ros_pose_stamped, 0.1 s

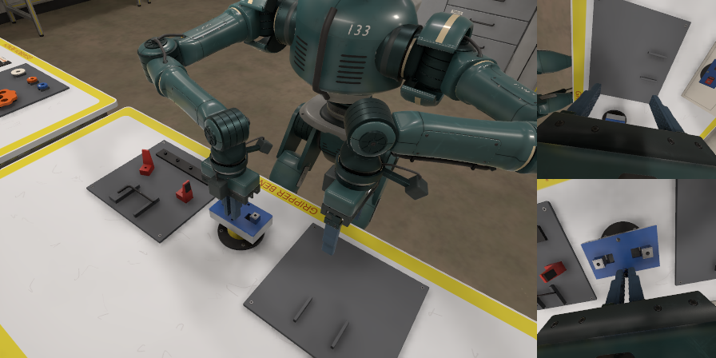R 457 -4 895, 0 0 -100, 0 100 0, 8. L 429 225 982, 1 0 -100, 100 0 1, 85. Base. Camera 825 345 1459, -60 -42 -68, -59 80 3
right_pose: {position: {x: 0.4565, y: -0.0036, z: 0.8948}, orientation: {x: 0.000, y: -1.000, z: 0.000, w: 0.001}}
right_gripper: {position: 0.0084}
left_pose: {position: {x: 0.4293, y: 0.2255, z: 0.9821}, orientation: {x: 0.706, y: 0.708, z: 0.003, w: 0.002}}
left_gripper: {position: 0.0851}
base: {forward: 0.0000, left: 0.0000, turn_left: 0.000}

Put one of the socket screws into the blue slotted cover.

right_pose: {position: {x: 0.4570, y: -0.0045, z: 0.8917}, orientation: {x: 0.000, y: -1.000, z: 0.000, w: 0.001}}
right_gripper: {position: 0.0002}
left_pose: {position: {x: 0.4294, y: 0.2255, z: 0.9821}, orientation: {x: 0.706, y: 0.708, z: 0.003, w: 0.002}}
